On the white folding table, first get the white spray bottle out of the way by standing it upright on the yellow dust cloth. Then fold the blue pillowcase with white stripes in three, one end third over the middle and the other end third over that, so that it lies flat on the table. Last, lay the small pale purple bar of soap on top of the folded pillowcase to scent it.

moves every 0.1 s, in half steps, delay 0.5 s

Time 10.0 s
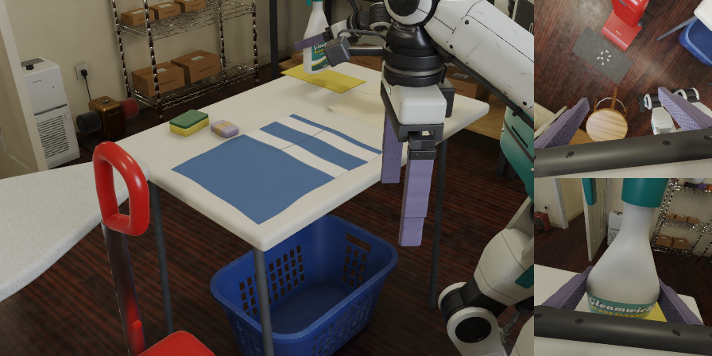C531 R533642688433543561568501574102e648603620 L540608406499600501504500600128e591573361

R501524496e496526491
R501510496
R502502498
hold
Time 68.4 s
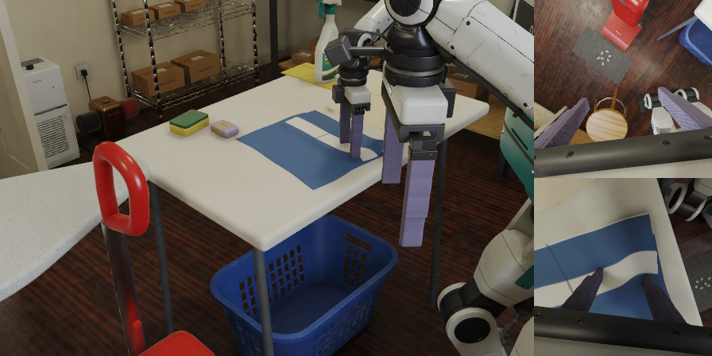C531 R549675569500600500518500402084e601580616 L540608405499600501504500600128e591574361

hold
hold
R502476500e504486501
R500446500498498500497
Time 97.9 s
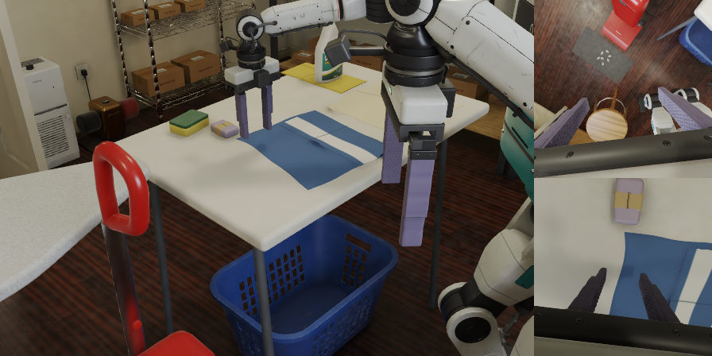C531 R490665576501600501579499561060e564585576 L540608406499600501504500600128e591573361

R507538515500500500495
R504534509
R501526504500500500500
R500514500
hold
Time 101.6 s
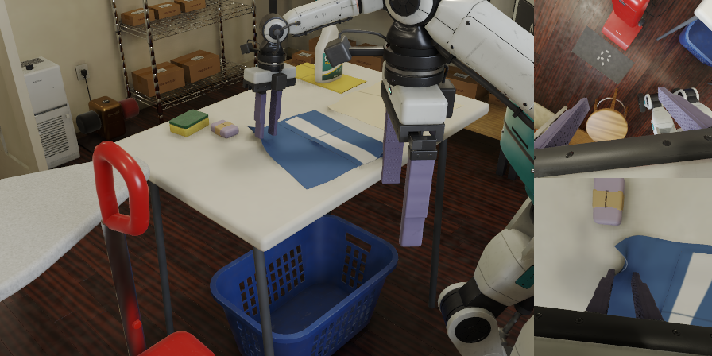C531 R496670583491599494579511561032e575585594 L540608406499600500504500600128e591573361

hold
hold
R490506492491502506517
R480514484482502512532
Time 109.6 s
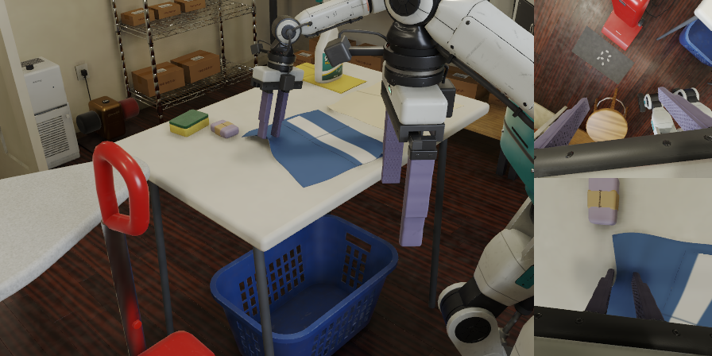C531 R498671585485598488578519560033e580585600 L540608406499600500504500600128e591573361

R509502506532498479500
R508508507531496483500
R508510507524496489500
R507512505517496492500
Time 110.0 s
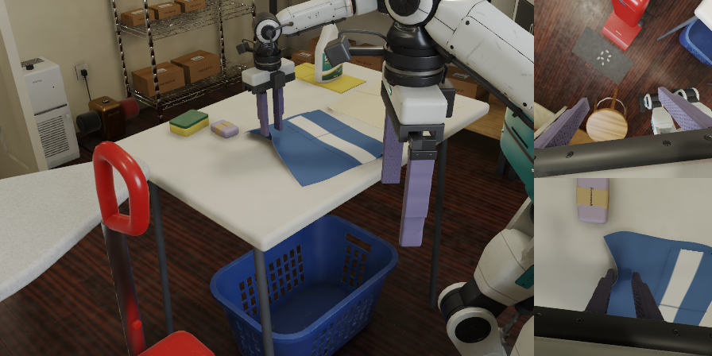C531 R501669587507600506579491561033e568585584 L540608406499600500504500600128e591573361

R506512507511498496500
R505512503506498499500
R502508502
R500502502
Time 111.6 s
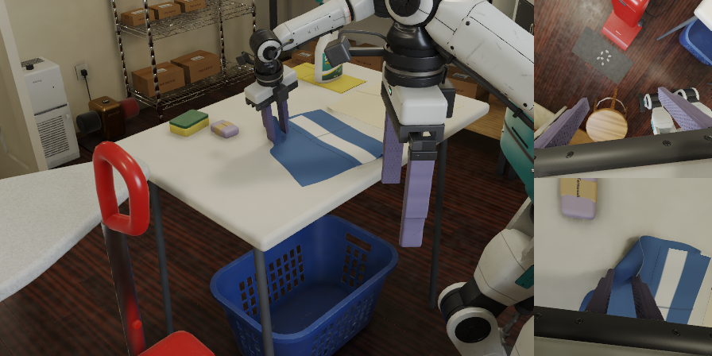C531 R504673589504598521578484560033e571584590 L540608405499600501504499600128e591573361

R490502492500500500490
R495500495500500500490
R500500500500500500494
R500500500500500500494
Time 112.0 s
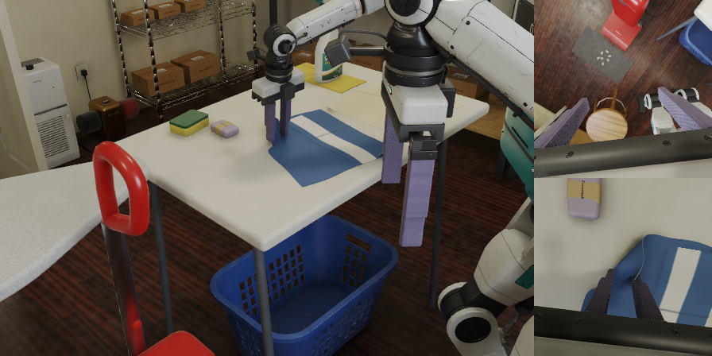C531 R503674587495599514579495561023e575584595 L540608406499600501504499600128e591573361

R500500500500500500494
R500500500500500500495
hold
hold
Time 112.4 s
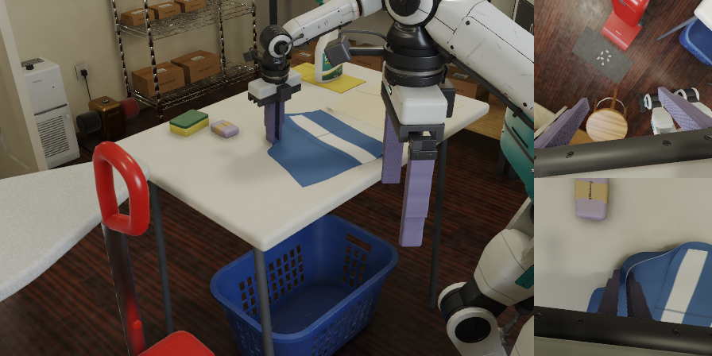C531 R501674585495599513579496561013e574584593 L540608406499600501504500600128e591573361

hold
hold
R500480510490502502500
R502458520478504503500
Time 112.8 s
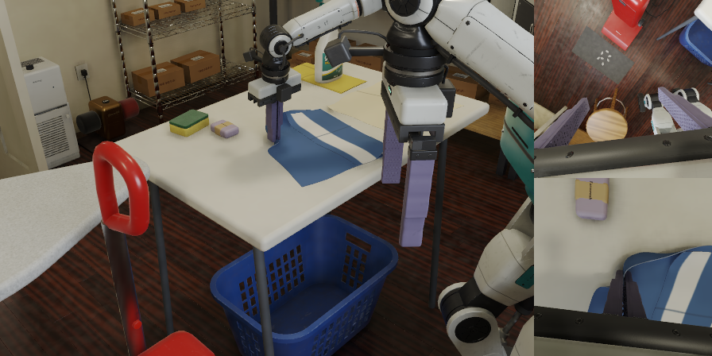C531 R501674585495599513579496561003e574584593 L540608406499600501504500600128e591573361

R506444527468504503500
R513440532464504502500
R523438540462502502500
R534442546462500502500
R545450550464496502500
R554458550465494501500
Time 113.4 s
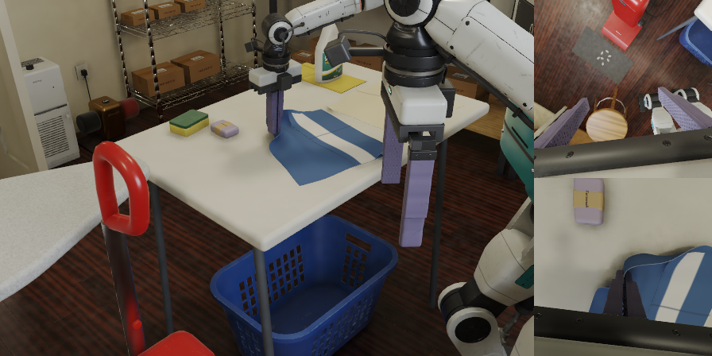C531 R502667589494600499581505559003e579582599 L540608406499600501504499600128e591573361

R560472551469492500500
R557484547476490501500
R535494529485492499500
R512500510
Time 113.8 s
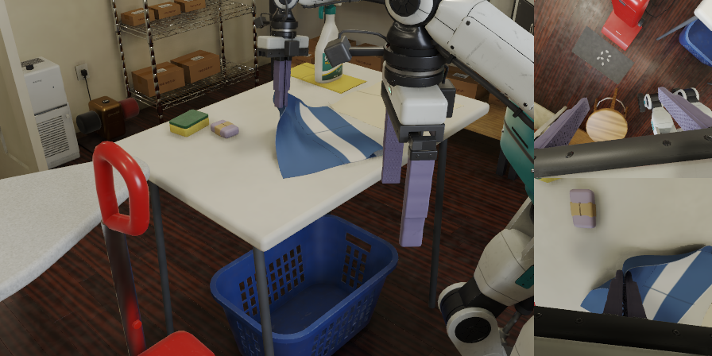C531 R509654599493596471580523555003e588582608 L540608406499600501504499600128e591573361

hold
hold
R500500500
hold
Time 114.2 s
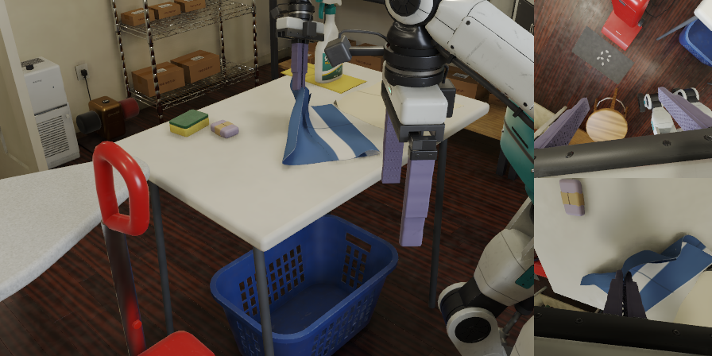C531 R520650608494589454577534555003e594584612 L540608406499600501504500600128e591573361

hold
hold
hold
hold
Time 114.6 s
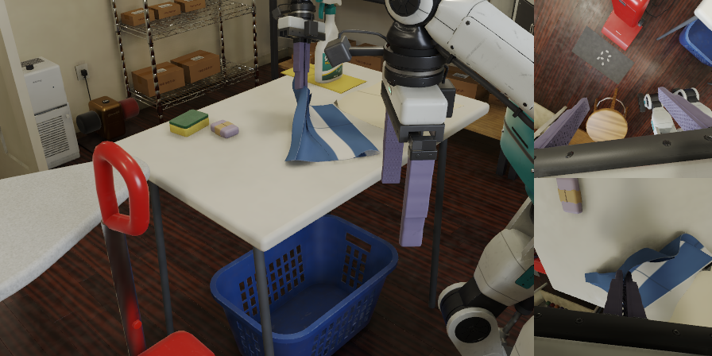C531 R520650608495589454577533555003e593584611 L540608406499600501504500600128e591573361

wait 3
L503508534503508503495e498492502
L505516571506518509487e495488505
L507524601509526512500
L511530620513530514479
L513532630514532516500
L512530636514534517487
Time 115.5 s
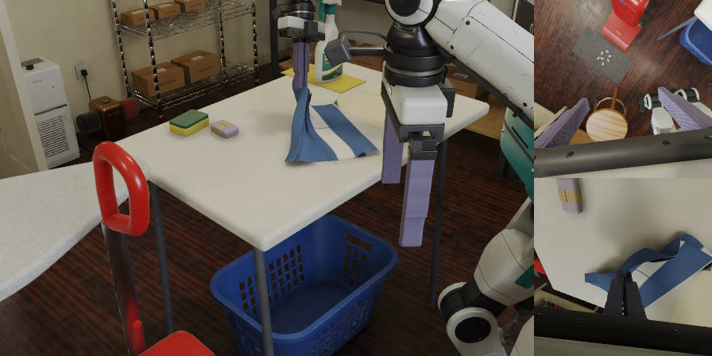C531 R520650608495589454577533555003e593584611 L540608406498600501504499600128e591573361

L512530636515534515500e455506538
L512530632515534515492
L511532630514534516500
L512532632514534517491
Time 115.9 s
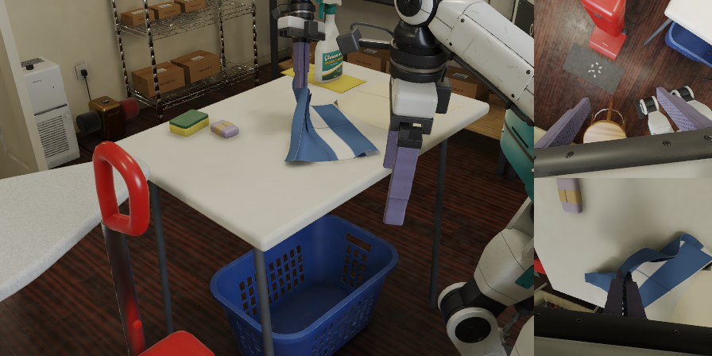C531 R520650608495589454577533555003e593584611 L542614429490599509525494597107e585573365

L512530634516534517500
L514528634515534515492e453522567
L514528634515534515500e456518575
L514528636514532517492
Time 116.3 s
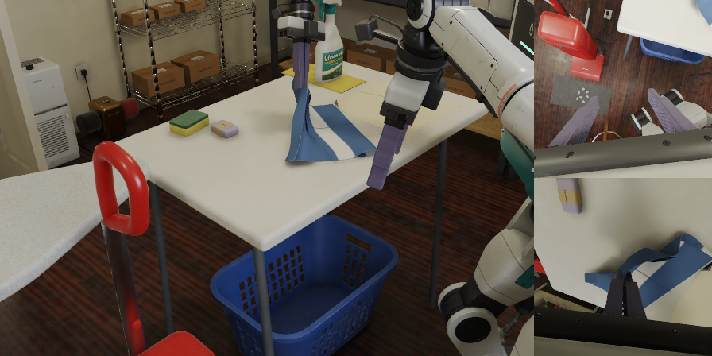C531 R520650608495589454577533555003e593584611 L544620454483596520546490588090e577574372

L512528636514532517500
L511528637516534517493
L512532634516534517500
L516532632514532517496
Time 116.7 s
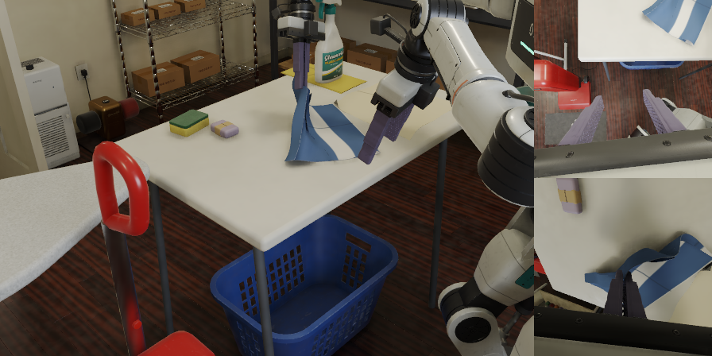C531 R520650608495589454577533555003e593584611 L547626483479592534568489572073e566579387

L510538627514528516500
L501548618511524512496
L494554608508518510500
L492558596508512509500
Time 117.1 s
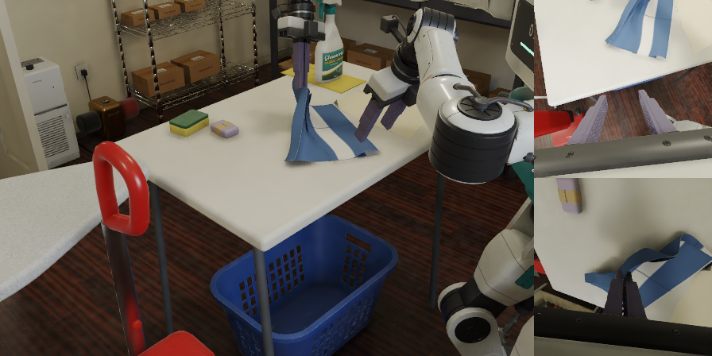C531 R520650608495589454577533555003e593584611 L551633516479584550587493549058e557586411

L489566584505508505500
L484570571
L481566557
L485554544502500502503
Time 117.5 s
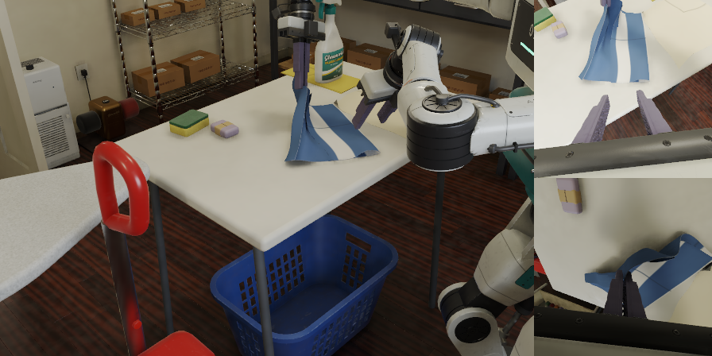C531 R520650608495589454577533555003e593584611 L553643543482578560595498530050e556593430

L488530523500500502503
L493510506500498502503
L496502499500498502503
L498502498500500500496
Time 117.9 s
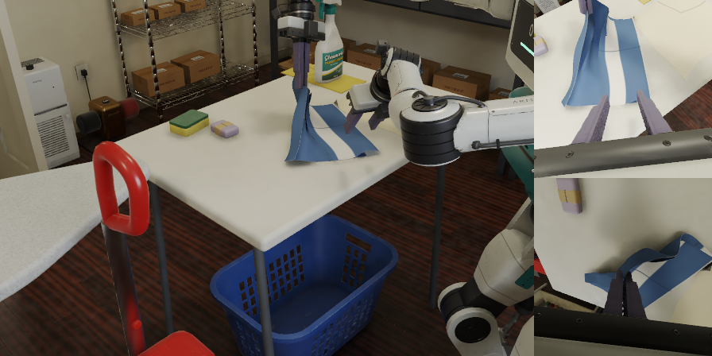C531 R520650608495589454577533555003e593584611 L551657560484576563597500525050e559601445

L500500500500500500500
hold
hold
hold
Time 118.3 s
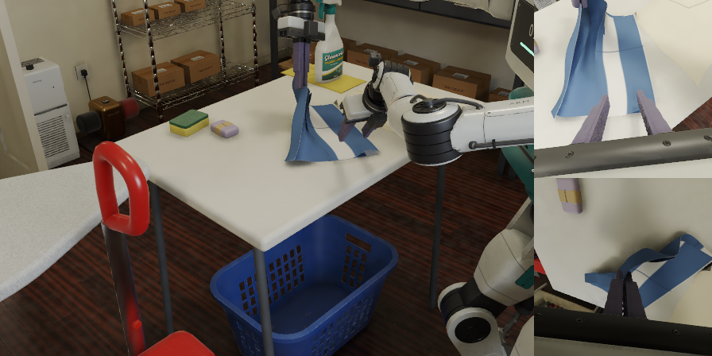C531 R520650608495589454577533555003e593584611 L549662564483576563597501525053e561603448

hold
L495520505
L492540510
L494542509
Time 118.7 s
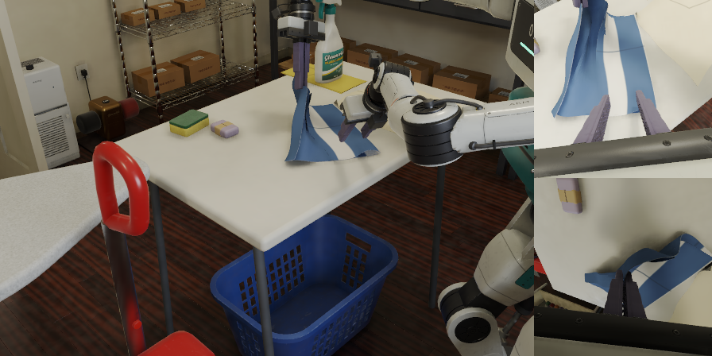C531 R520650608495589454577533555003e593584611 L549662564483576563597501526048e561603448

L495532507
L499526504
L500520502
L498512498
L500504498
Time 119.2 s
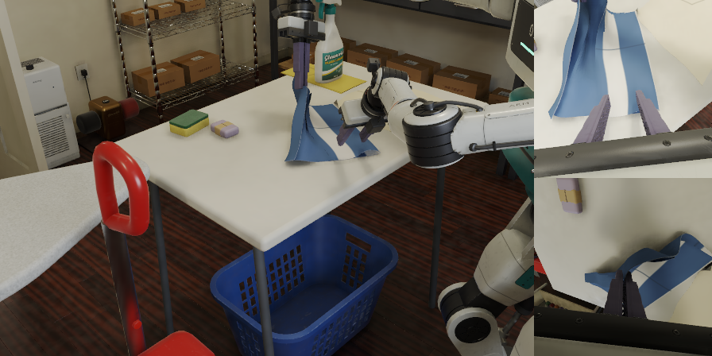C531 R520650608495589454577533555003e593584611 L548668566483576563597501525048e562606450

hold
hold
R496502499 L502504498500498500500
R493502495 L503504495500494500500
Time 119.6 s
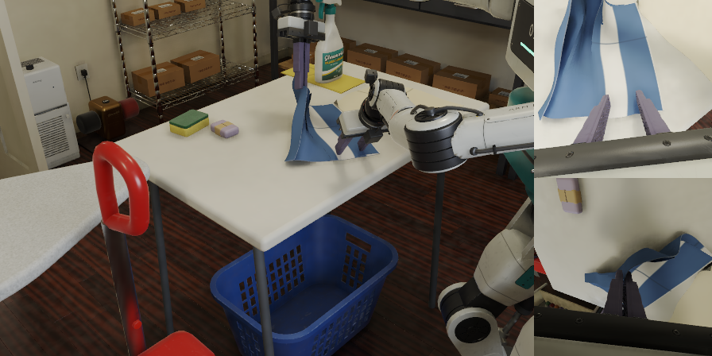C531 R520650608495589454577533555003e593584611 L548673566483576563597501525048e563608451

R486504493 L509504492498492498500
R482504492502500500500 L512504491498488498500
R478506490 L517506492498484500500
R476506491 L519506492500482500500
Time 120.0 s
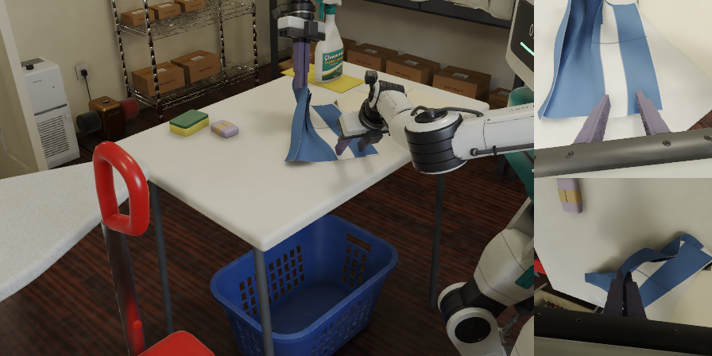C531 R520650608495589454577533555003e593584611 L548673566482575563597501526047e563608450

R473508489502502502500 L520506490500482500500e509520502
R473508487 L518508488498482498500e511520502
R475506487502500500500 L518508490498484498500
R476506491502500500500 L516506490498486498500
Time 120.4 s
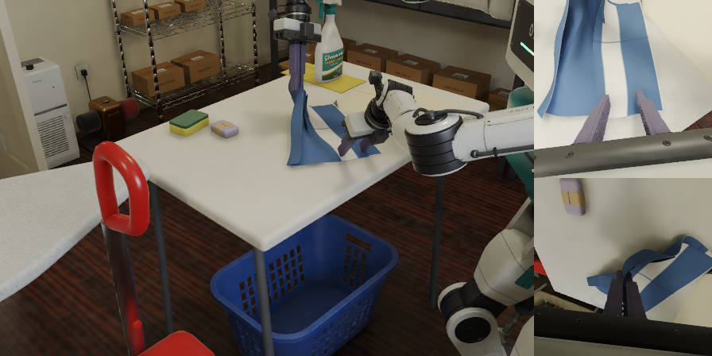C531 R516651606495589455577532555003e589584608 L550673565477575561594501534047e564609450

R480506492 L512506491498488498500
R487504495 L509506494498490500500
hold
R498502500 L503506497
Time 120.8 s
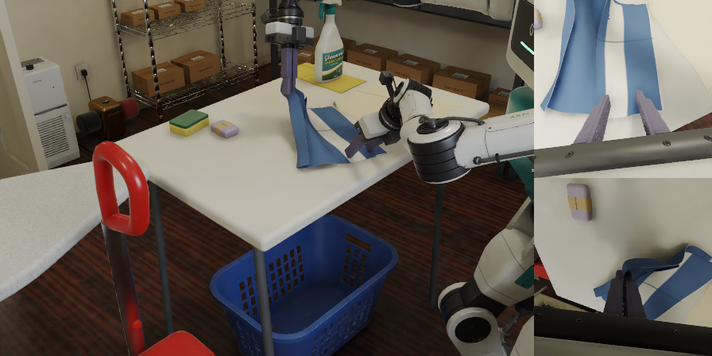C531 R511652603495589456577532555003e583585603 L554673564470575559589501546047e565612451

hold
hold
hold
hold
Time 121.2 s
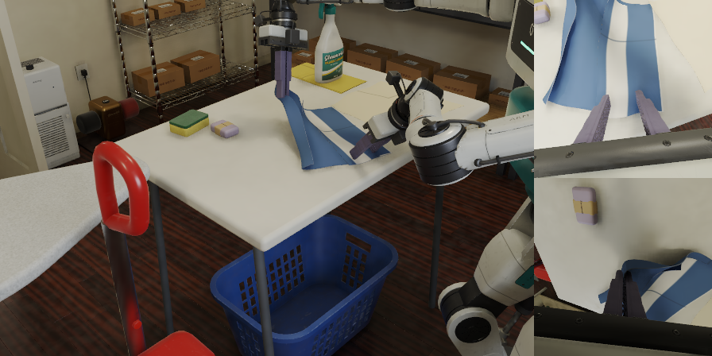C531 R508653602495590456577532555003e579586599 L556673563465575556586501551047e566614452

R495508497508508500500
R490518490516514499500
R475528481521514502500e516486517
R459538472527512502500
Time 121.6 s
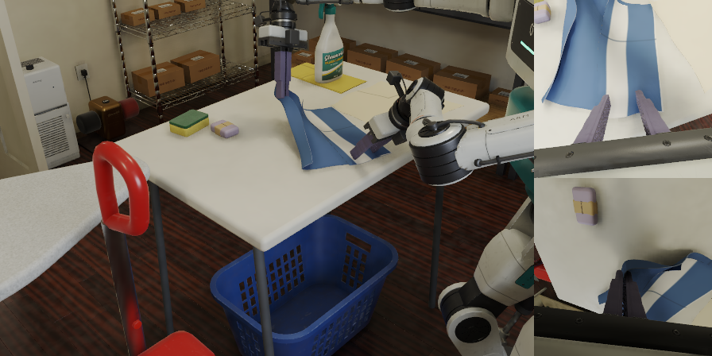C531 R508653602495590456577532555003e579586599 L556673563465575556586501551047e566614452

R452540465529510504500
R450536468529510504500
R455528473528510504500
R462520473526508505500
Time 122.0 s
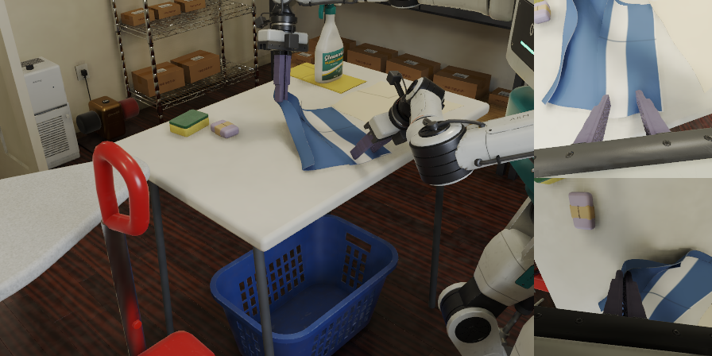C531 R506656600492593464581527553003e582585602 L556673563465575556586501551047e566614451

R472514481519506504500
R479508488513502501500
hold
hold
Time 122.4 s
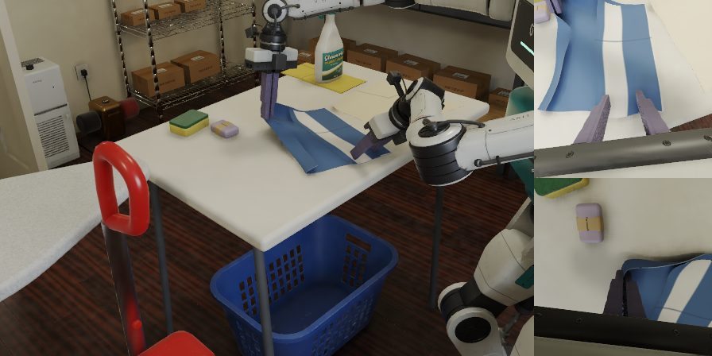C531 R495665593488599488585517550003e577584597 L556673563465575556586501552047e566614452

R498500502500500502500
hold
R498500500
hold
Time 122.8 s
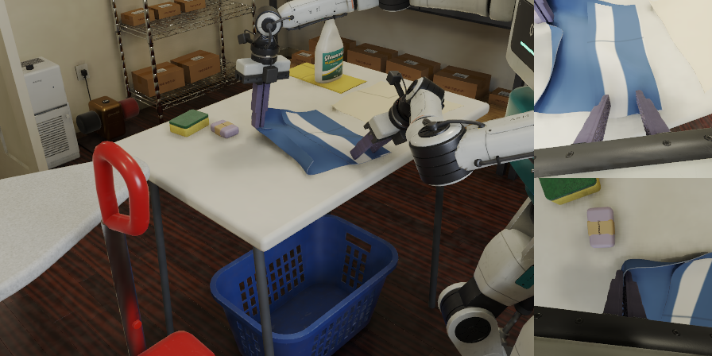C531 R491667590487599498586512550003e573583592 L556673563465575556586501552047e566614452

L505492493
L507466484
L491446475500502498500
L462448463500506500500
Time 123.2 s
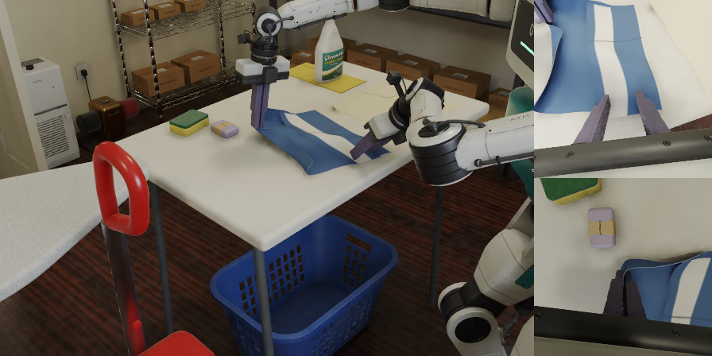C531 R491667590486599498586513550003e573583592 L556673563465575556586501552047e566614452

L437464454500512500500
L420482449500514500500
L413492447500514500500e484482432
L412494449500516500500e488482443
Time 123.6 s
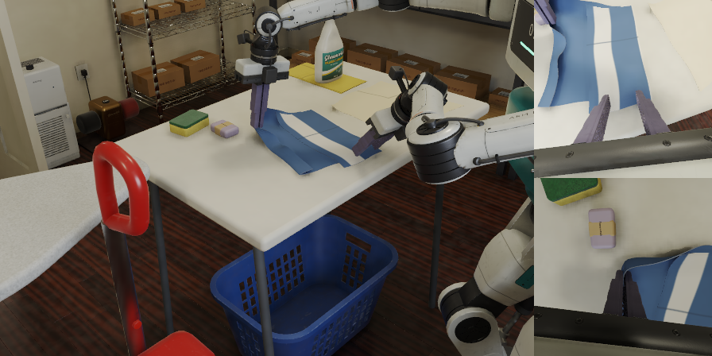C531 R490667590486599498586513550003e573583592 L556668561466575556586501551048e565612450

L419494454500514500500e492482453
L430496460500512500500e495488466
L453498471500508500500
L479500486
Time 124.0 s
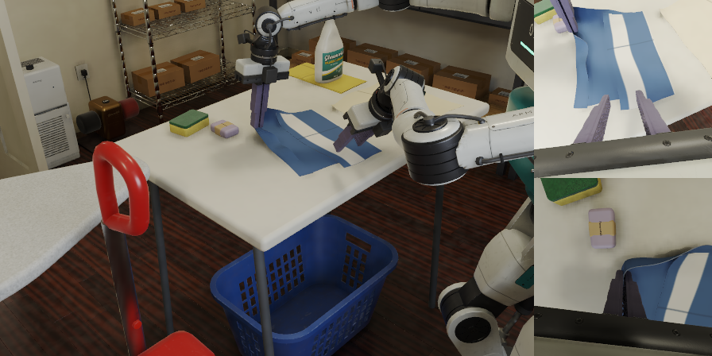C531 R491667590486599499586513550003e573583592 L542661550471576559590501544048e559605438

hold
hold
hold
hold
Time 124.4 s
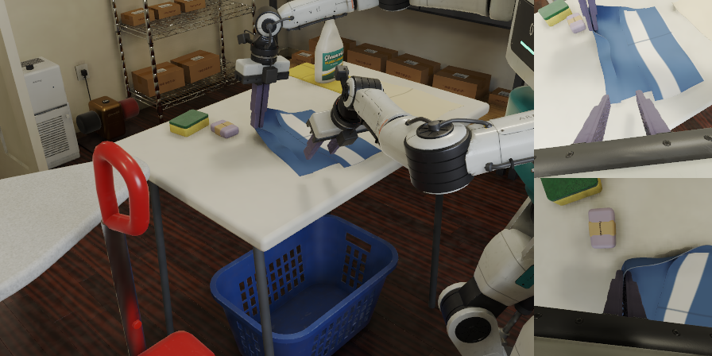C531 R491667590486599499586513550003e573583592 L525660540477575562594500534048e557601427

hold
L502502502
hold
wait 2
L486514511500500500505
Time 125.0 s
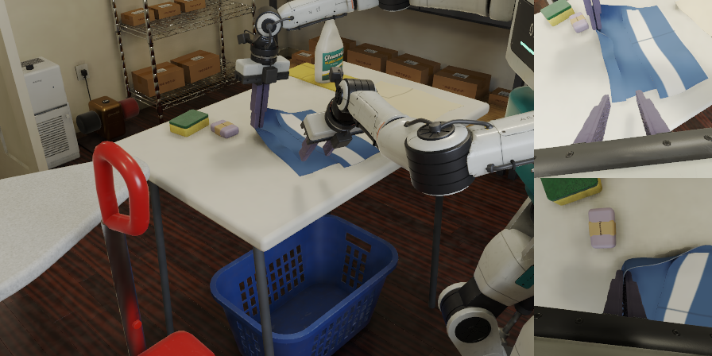C531 R491667590486599499586513550003e573583592 L524660540477575561594501534048e557601426

L470526523500498500510
L467532527498496500500
L469532525498496502512
L476532519500496502500
L482532512e505504523
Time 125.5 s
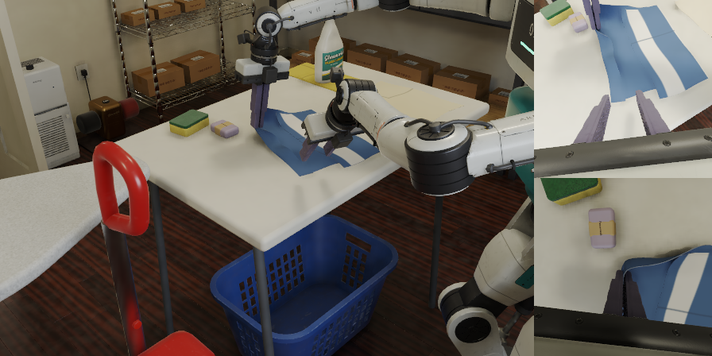C531 R491667590486599499586513550003e573583592 L524661540477575561594501534048e558602428

L489526506e501496516
L494520501e500498508
L500512500e500500502
L500504500
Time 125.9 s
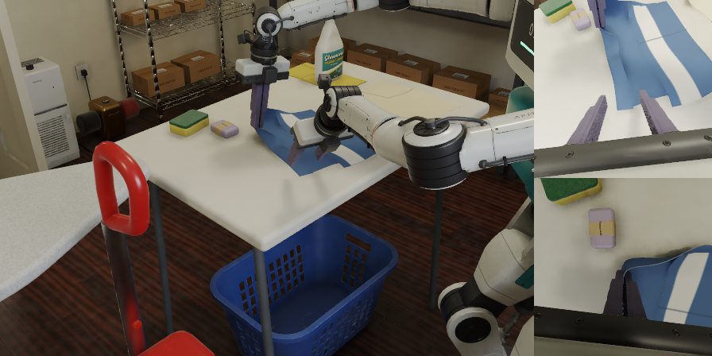C531 R491667590486599499586513550003e573583592 L517668546476576560593501536060e559605436

hold
hold
R502496502496500499500 L503504497500498500500
R503488503490498500500 L507504494
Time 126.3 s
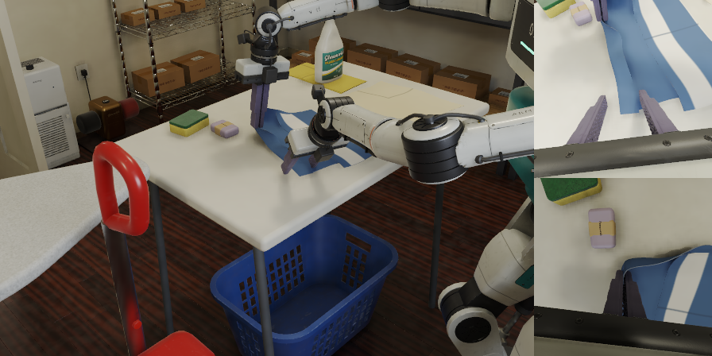C531 R491667590486599499586513550003e573583592 L516673547475575561593501537060e559605439

R505480505484496501500 L511506494498498500500
R508476509480496502500 L513506493498496500500
R510472508478496501500 L515504493
R510470508478494501500 L514504491498496498500
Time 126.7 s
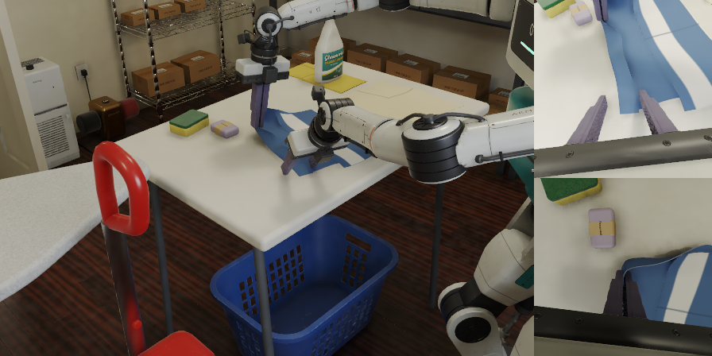C531 R491666590486599497585513550003e574583593 L516673547474575561593501538059e559605438

R507474505480494502500 L512504491498496498500
R506478507484496501500 L509504494498496500500
R503486505490498500500 L507504496
hold
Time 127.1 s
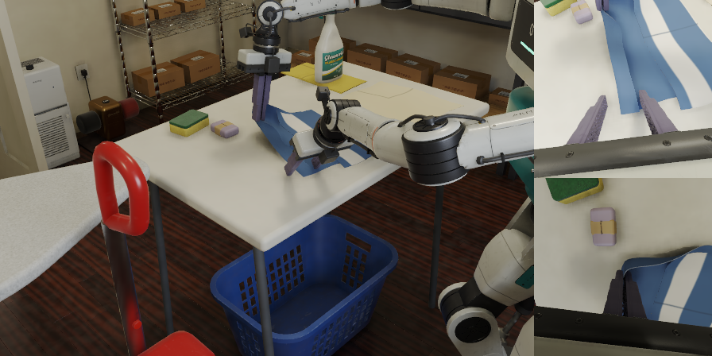C531 R492661591485597483584521550003e576583596 L518673546473575560592501540059e559604436

hold
L502504498
hold
hold
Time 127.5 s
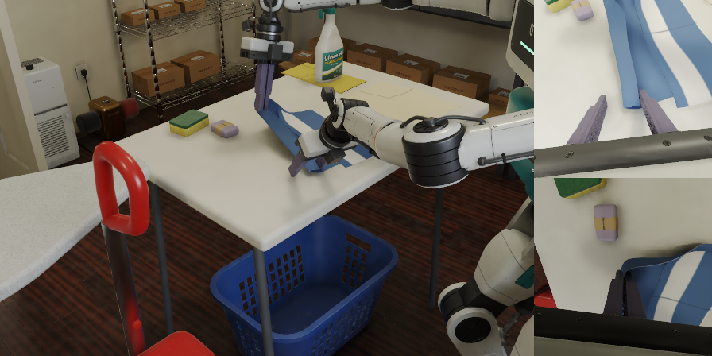C531 R494657592485595471582528550003e577584597 L520673545471575559591501542059e559604435

L497504497
L491502494
L486500493
L484496493
L482492494
L480488494498500502500
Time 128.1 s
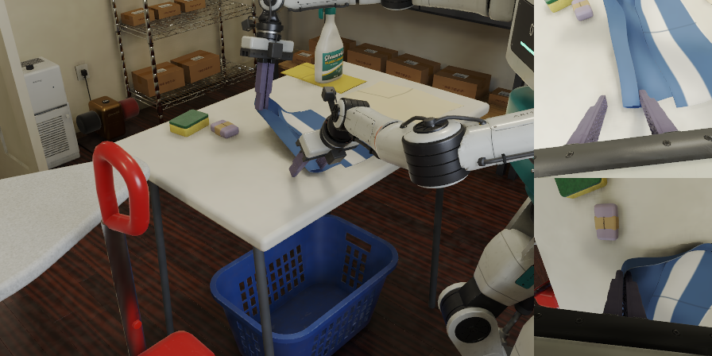C531 R494657592486594471582528550003e577584596 L520673545471575559591501542059e559604435

L482484494497500507500
L484480493494500511500
L486480493493500516500
L486482493492500520500
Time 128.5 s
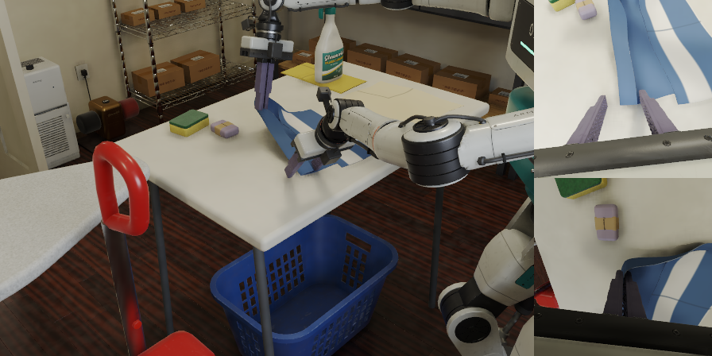C531 R494657592485595471582528550003e577584596 L516672543472576559591501542060e559603435

L486484493490500521500
L490488492490500521500
L490498492490500519500
L490506492491500516500
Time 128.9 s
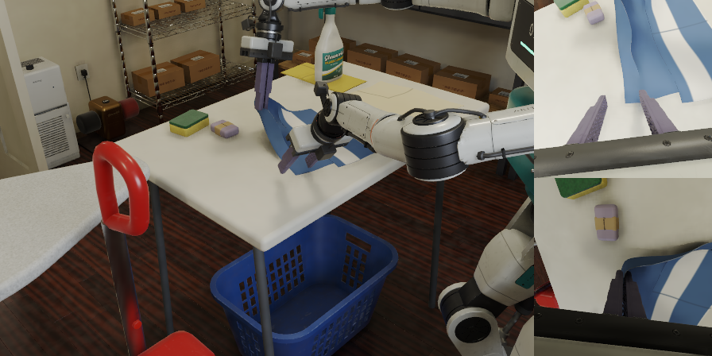C531 R494657592485595471582528550003e577584596 L513668542466575556590510542060e558600435

L491512496495500513500
L493514497496500509500
L495512497497500505500
L497508497
